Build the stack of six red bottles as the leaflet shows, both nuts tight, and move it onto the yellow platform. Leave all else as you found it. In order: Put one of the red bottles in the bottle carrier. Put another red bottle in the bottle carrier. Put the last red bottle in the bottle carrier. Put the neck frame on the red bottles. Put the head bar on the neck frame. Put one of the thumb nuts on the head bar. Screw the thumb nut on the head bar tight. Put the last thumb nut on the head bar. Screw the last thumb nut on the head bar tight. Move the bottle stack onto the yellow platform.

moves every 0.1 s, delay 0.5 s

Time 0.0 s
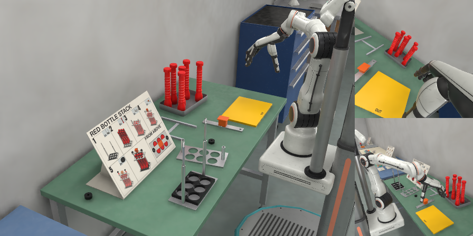C530 R612698732500600500416500554136t521485675i530648677m506649678r482650673l460647646e643629615

hold
Ri499500500m500498500
Ri497500500m500473498r500485502l500497502
Ri494500500m501437479r501441491l502469509
Ri493500499m502422446r502416458l509424494
Rm503443439r503428424l511413455
Rm502476455r501466433l506444432
Rm501495482r501493464l502483451
Rm500498491r501500491l501500480
Ri499501500m500500494r501500497l501501493
R495499500t500506501i499496500
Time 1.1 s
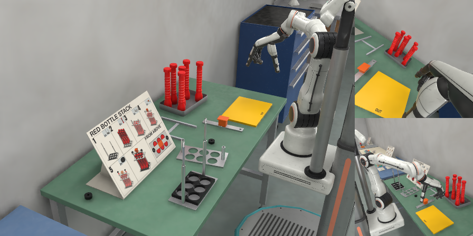C530 R612698732500600500416500555104t521484675i523646677m507574641r484574648l466590651e643629615

R488498499t500511501i500490500l500502496
R475498498t500513501i500488500
R461497498t500513500i500489500
R450496497t500513500i500488500
R447495497t500513500i500488500
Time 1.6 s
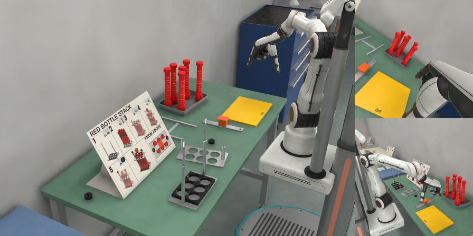C530 R612698732500600500416500555097t521484675i521644678m508562607r486557594l470554587e643629615

R445494497t500513500i500489500
R445494497t500512500i500488500
R444496495t500511500i500488500
R442496494t500510500i500488500
R443497494t500510500i500495500
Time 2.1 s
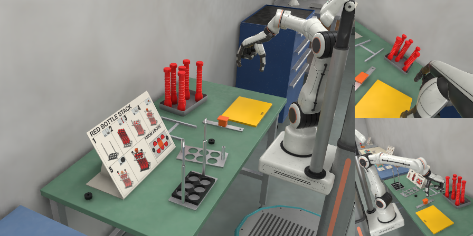C530 R593697731501600499416501555067t522505676i521624678m509562606r486557594l469556585e647629617

R444498494t500499500
R445499494t500507499i500490498m500500498r500501498l501500499
R446498494t500501500i500498500m500500499r500501500l501500500
R447497494t500505500i500499500
R448497495t500506500i500496500r500500501
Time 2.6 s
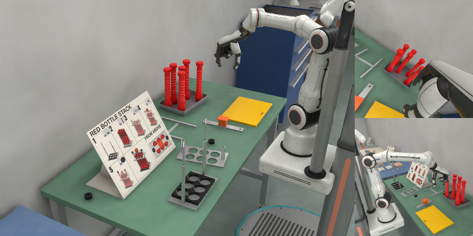C530 R563695729502600499416502555040t522522677i522606678m509562606r486557594l469556585e648627627

R448498496t501516498i502484497m500500496r500500496l500500497
R450500496t500502500i500498500m500500501r500499500l500499500
R457501496t500496501i499507501r500500501l500500501
R466502497
R478502499
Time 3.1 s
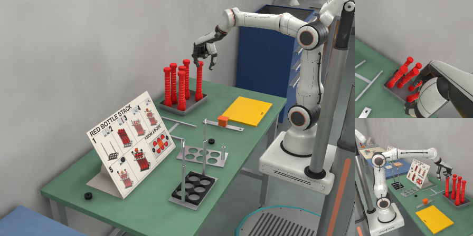C530 R536694726502600499416502555034t522527676i522603678m509562604r486557593l470556584e639627640

R488502499
R495501500
hold
hold
hold
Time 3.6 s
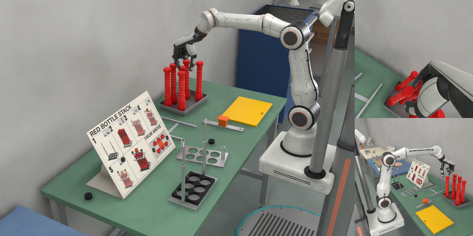C530 R510695724501600500416501554031t522530677i522603678m509562605r486557594l470556585e624630649

hold
hold
R502499500
hold
R502498500
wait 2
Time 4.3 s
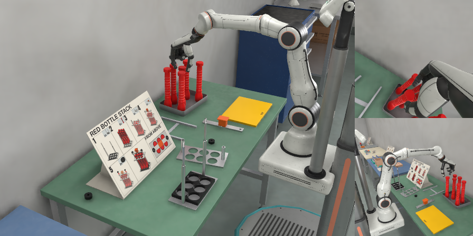C530 R507695724500600500416500554032t522530677i522604678m509562605r486557594l470556585e622631650

R501500500
R500505503
R500511505
R500515504
R501516502
R501512500
R501508500
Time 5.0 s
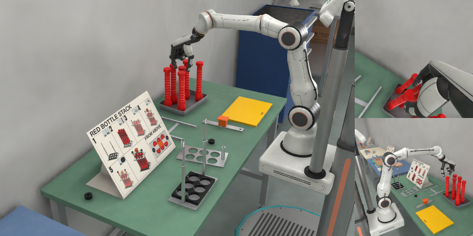C530 R507695724500600500416500554032t522530677i522604678m509562605r486557594l470556585e622631650

hold
hold
hold
R502498499t500505500i500497500
Rt500511500i500491500
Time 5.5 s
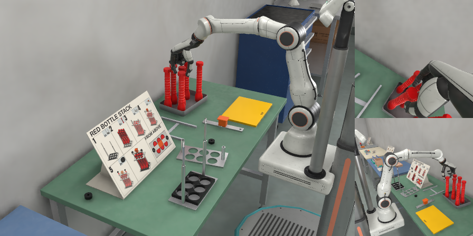C530 R507703726500600500416500554032t522530677i522604678m509562605r486557594l470556585e621631651

R501498500t500513500i500488500
R501497500t500506500i500488500
R501491499t499500500i500498500
R502483496t500508498i501492498m500500499r500500498l501500498
R502475487t501518495i502486495m500499495r500500496l501500496
R502472475t503525492i503479493r500500496
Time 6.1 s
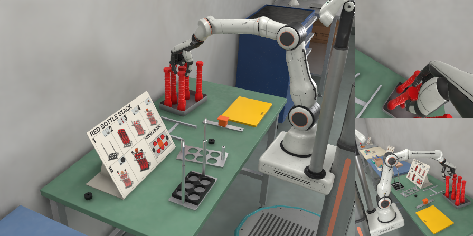C530 R507703726500600500416500554026t522534677i522601678m509562605r486557594l470556585e621631651

R501473462t503523493m500500495r500500496l501501496
R500479453t503523494i503478494m500500495r500500496l501501496
R498485448500499500500t502522494r500500496
R498489446m500500496r500501496l500501497
R500491446m500500496r500501496l500501497
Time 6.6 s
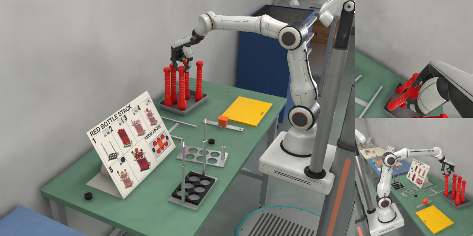C530 R507697723500600500416500555017t521539677i522594678m509562604r486557592l470556583e622630650

R501492446499498499500
R502493446m500500496r499501496l500501497
R502493446499498500500
R502493444499498500500m500501497r499501497l500501497
R500495444499498499500m500502498r500502498
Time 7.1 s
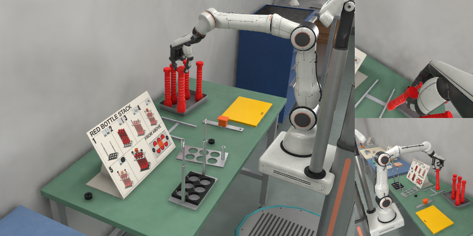C530 R506687696499600501416499554015t522541676i522594678m509562596r486557585l470557577e631628641

R499496443499498499500
R498496442499498499500
R498495445499498500500m500501499r499502499
R498496447498497500500
R500496447
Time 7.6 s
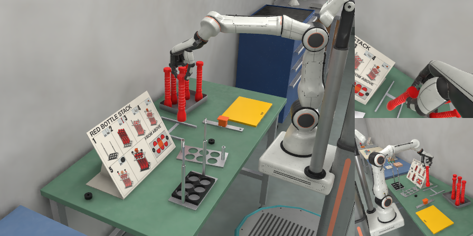C530 R507683666499600501414499552015t521541676i522594678m509562591r486558580l469559573e640627636

R502497447499498499500
R504498446
R505500445
R507503445
R510505446498499499500
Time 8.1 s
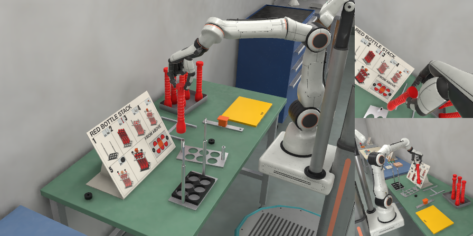C530 R505681635499600501413499549016t521541676i522594678m509564589r485561579l469559572e640627635

R514509449
R517513451499499500500
R519516456
R519517461
R515516471
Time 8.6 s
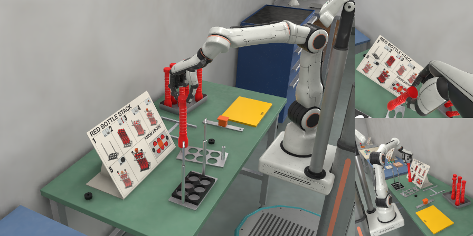C530 R508681605499600501412499548016t521541676i522594678m509564589r485561579l469559572e636627632

R512515479
R507512488
R504508494
R501504499
hold
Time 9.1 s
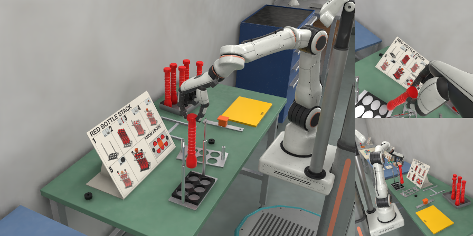C530 R517689580499600501412498547016t521541676i522594678m509564589r485561579l469559572e634627629

Rt503522494
hold
hold
hold
hold
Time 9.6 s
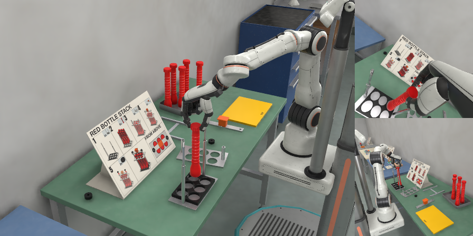C530 R519694575499600500412499547016t521541676i522594678m509564589r485561579l469559572e633628627

R500499502
hold
hold
hold
hold
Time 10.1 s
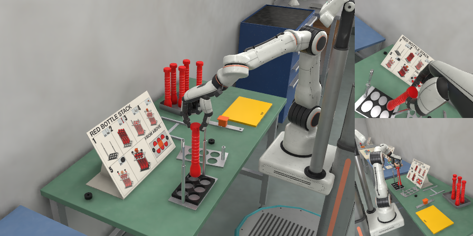C530 R519694575500600500412500547016t522541676i522594678m509564589r485561579l469559572e633628627

hold
R499504503
R497510505
R497515504
R499517502
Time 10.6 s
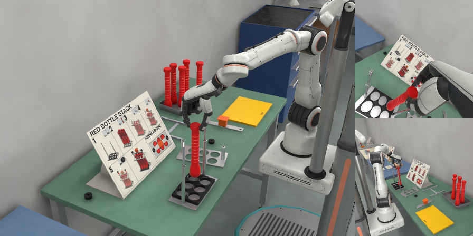C530 R519694575500600500412500547016t522541676i522594678m509564589r485561579l469559572e633628627

R500514502
R501508502
R501503501
hold
hold
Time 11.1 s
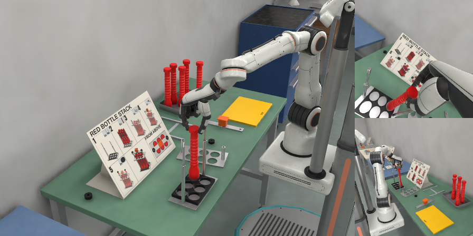C530 R518699577500600500412500547016t522541676i522594678m509564589r485561579l469559572e633628627

Rt501511497i501488497
Rt501500500i500499500l500500501
R501499501t500499500i500501500l500500501
R501497501t500499500i500502500l501500500
R500490501t500499500i500502500l501500500
R499481503t500498500i500502500
R495470511t500490500i500508500m500498506r500498505l501498503
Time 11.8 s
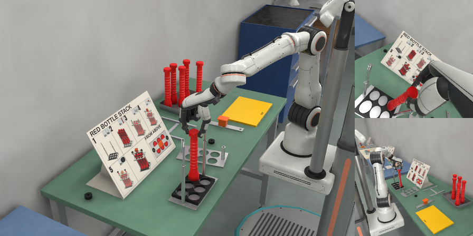C530 R518703577500600500412500547017t522541676i522594678m509564589r485561579l469559572e632628627

R491464521m500497510l501497505
R486467533i500505500m500498512r501497510l501497508
R483474542m500500509r500499506l501499504
R482483546m500500506r500500505l501500502
R482488549t499500500m500500504r500500503l501500502
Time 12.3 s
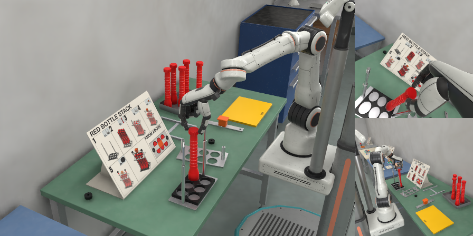C530 R517697578500600500412500547022t522538677i522598678m509564589r485561579l469559572e633628627

R483494550r500500503
R483496552r500500503l500500502
R484497554r500500502l500500503
R485498555r500499502
R488498556501500501500
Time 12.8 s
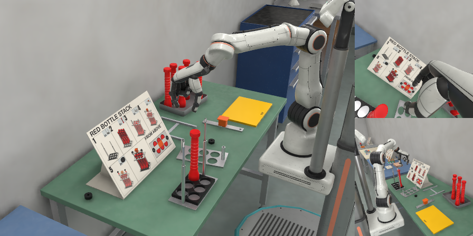C530 R508683598500600500412500547033t522529677i522604678m509562603r486558589l470556580e634627630

R491499555501499501500l500500501
R494501554
R495502553501499501500
R496503554
R496504555501499501500
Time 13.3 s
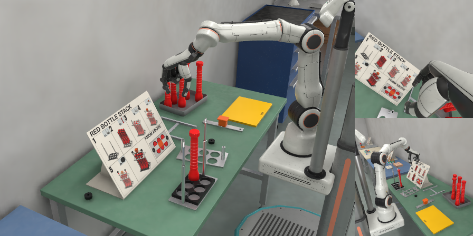C530 R499681627500600499411501546032t521529677i522604678m509561605r486557593l470556584e632627633

R495506555500499501500
R494507554500499501500
R495507553501499501500
R496506553501499500500
R497506554501499500500
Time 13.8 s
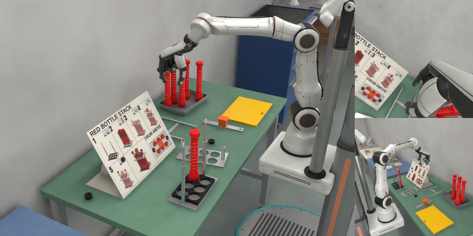C530 R496682653501600500410501544032t521529677i522604678m509561605r486557594l469556584e630628636

R497507555501499501500
R497507555501499501500
R496506556501499501500
R496505556
R497506554500500501500
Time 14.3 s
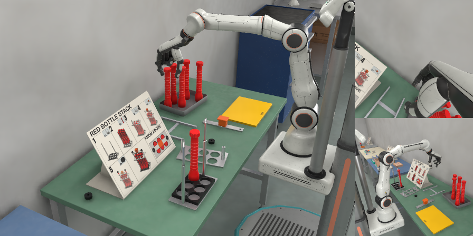C530 R492686685501600499409501541032t521529677i522604678m509561605r486557594l469556584e622629642

R498507549
R499507546501500501500
R499507537
R500506526
R500505516
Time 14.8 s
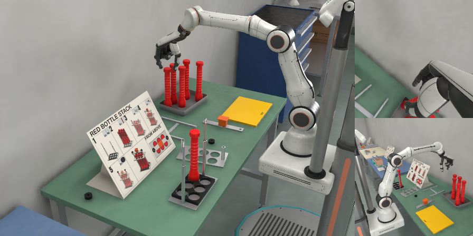C530 R489690716501600499408501539032t521529677i522604678m509561605r486557594l469556584e611635654

R501504510
hold
R501500501
hold
hold
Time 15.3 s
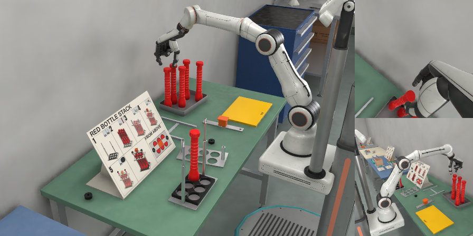C530 R488694736501600499408501539032t521529677i522604678m509561605r486557594l469556584e603643666

hold
hold
R501499498
hold
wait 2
R501505501
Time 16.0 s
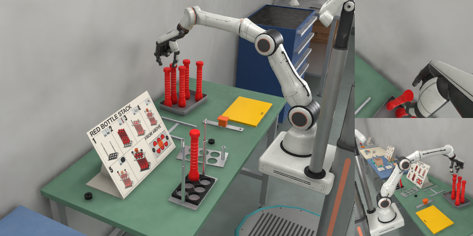C530 R488696738500600500408500539032t521529677i522604678m509561605r486557594l469556584e602643667

R501511503
R501515502
R502515501
R502511500
R502506500
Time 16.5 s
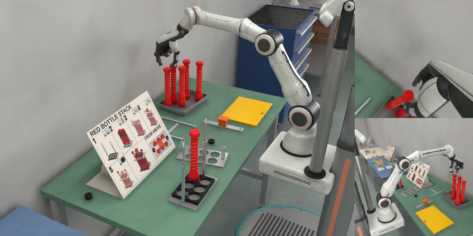C530 R488696737500600500408500539032t521529677i522604678m509561605r486557594l469556584e602643667

hold
hold
hold
Rt500506500i499494500
R501498500t500511500i499488500
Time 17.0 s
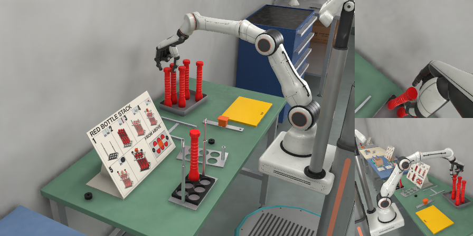C530 R488703738500600500408500539032t521529677i522604678m509561605r486557594l469556584e602643667

Rt501512500i500487500
R502497500t500501500i500497500
R502491498t501506499i501493498m500500499r500500499l501500499
R502483495t501514496i502485495m500500496r500500496l501501496
R503474485t502523494i503478493m500499495
R505471475i503480494m500500495r500500496l501501496
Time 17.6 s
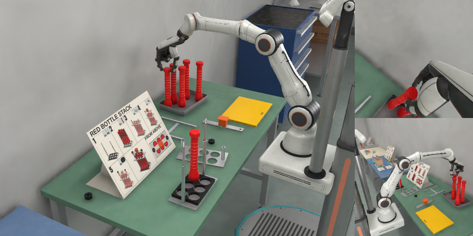C530 R488703738500600500408500539021t521536677i521597679m509561605r486557594l469556584e603643667

R507473462t502522494i503479494m500500495r500500496l501501497
R507479453m500500495r500500496l501501497
R508484448m500500496r500501496l500501497
R509487446m500500496r500501496l500500497
R509489446m500500496r500501496l500500497
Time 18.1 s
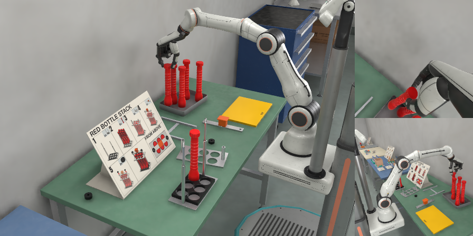C530 R489695734500600500408500539016t521539676i522593677m509561601r486557590l470557581e604642665

R509492445m500500496r500501496l500501497
R509495445
R508497445499499499500m500502498r499502498l500501498
R507499444499498499500
R506500446
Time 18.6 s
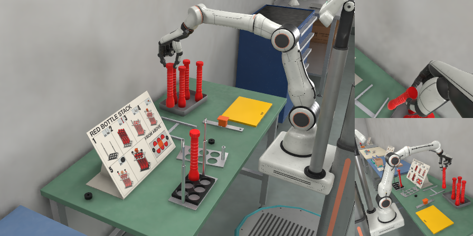C530 R493686708499600501408499539016t521539676i522593678m510562594r486558584l470558576e615633651

R506499445m500501499r500502498
R505498444499499500500
R504498444
R504499445
R503498444499499499500
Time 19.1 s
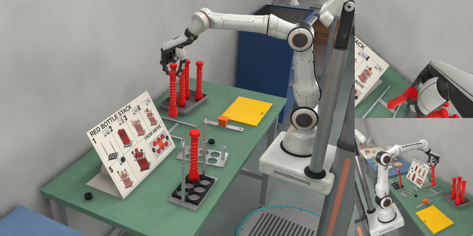C530 R497684678500600501408499538017t521539676i522593678m510563590r486560581l469559573e627628640

R503498445
R502497446
R502495446499498500500
R502495446
R502496447
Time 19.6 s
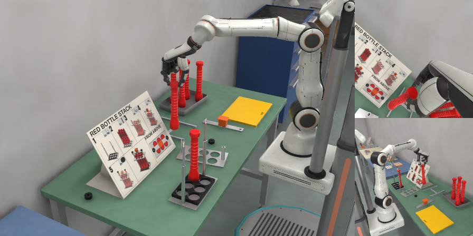C530 R498684647499600501407499538017t521539676i522593678m510564589r486561579l469559572e635627636

R503498446
R504499445
R504500445
R504501445
R507504445
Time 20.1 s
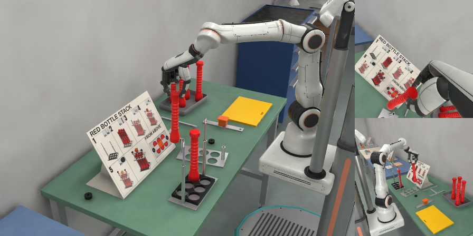C530 R499682617499600501407499536017t521539676i522593678m510564589r486561579l469559572e633627633

R512508448
R517513455
R520517464
R520519475
R517517485
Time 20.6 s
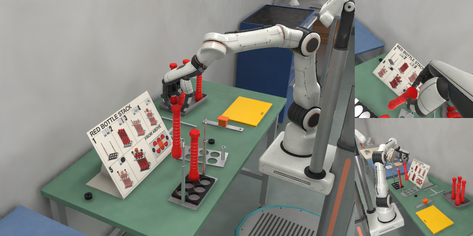C530 R501682586499600501407499536017t521539676i522593678m510564589r486561579l469559572e626629627

R511513494499499499500
R506510499
hold
hold
R500499501
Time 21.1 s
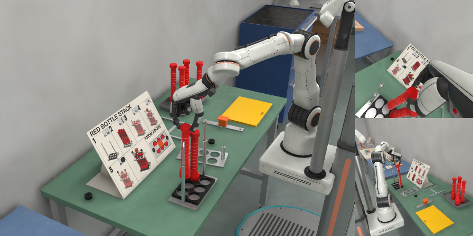C530 R510691566499600501407499536017t521539676i522593678m510564589r486561579l469559572e625630621

hold
hold
R501499501
R501499502
hold
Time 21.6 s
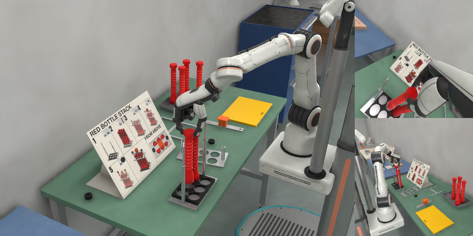C530 R512695565500600500406500535017t521540676i522593678m510564589r486561579l469559572e626629622

hold
hold
R501505500
R501510499
R501514500
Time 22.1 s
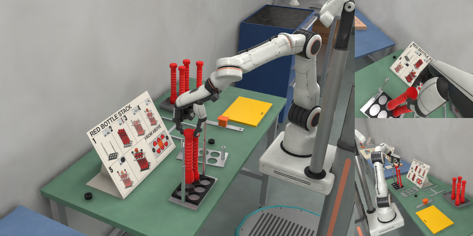C530 R512695565500600500406500535017t521540676i522593678m510564589r486561579l469559572e626629622

R501514500
R501511501
R500507501
hold
hold
hold
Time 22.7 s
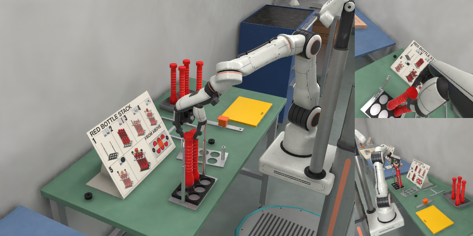C530 R512699565500600500406500535017t521540676i522593678m510564589r486561579l469559572e626629622

Rt501511498i501490498
Rt500501500i500499500
R501498501t500499500i500501500
R501497501t500498500i500501500
R501491503t500498500i500502500
R501484507t500498500i500502500
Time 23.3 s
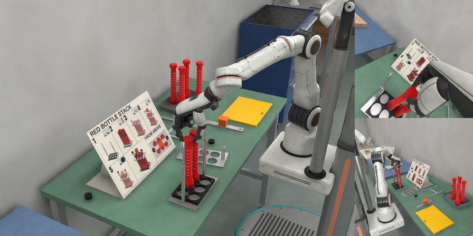C530 R512702565500600500406500535017t521540676i522593678m510564589r486561579l469559572e626629621

R500477520t500492500i500508500m500498506r500498505l500500503
R500475534t500493500m499499508l500498505
R500478545m499499508r500497510l501497509
R500484550500498500500m499500509
R500489552500497500500m500500503r500500505l500500504
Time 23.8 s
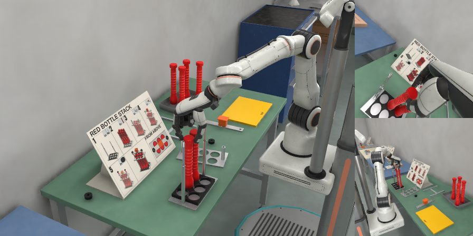C530 R512701565500600500406500535021t521537676i521595678m510564589r486561579l469559572e626629622

R500491553500496500500m500500503r500500503l500500503
R500493554501495500500m500500503r500500503
R500494555501494501500m500499505
R500494555500493501500m500500503r500499502l501499502
R500494555500493501500m500500502
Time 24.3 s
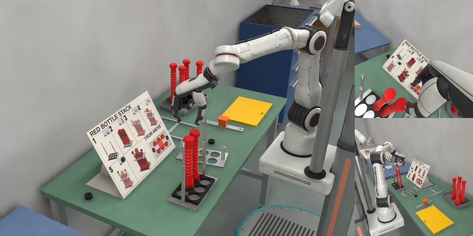C530 R512691580500600500406500535032t521530676i521603678m509562597r486558587l469556579e634627629

R500495555501493500500
R501496554501493500500
R501498555501492501500
R502500555501492501500
R501501555501493500500
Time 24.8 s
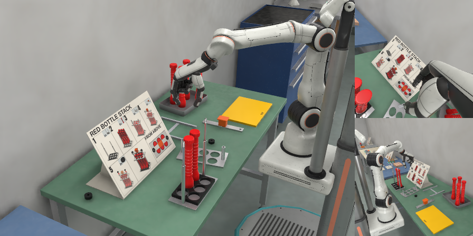C530 R511687612500600499403500523032t521529676i521604678m509561604r486558593l470556584e645627635

R500502553501493500500
R499503555501493500500
R499504556501493500500
R499505555500493500500
R498505553500494500500
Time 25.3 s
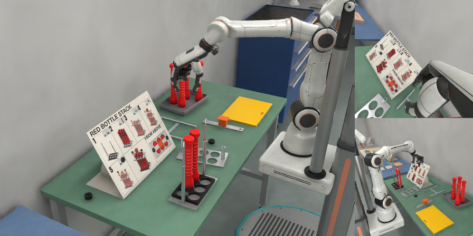C530 R511685642500600499400500508032t521529676i521604678m509561605r486557594l470555585e647627635

R498504552501495500500
R499505552501496500500
R500504552
R500504552
R499505551
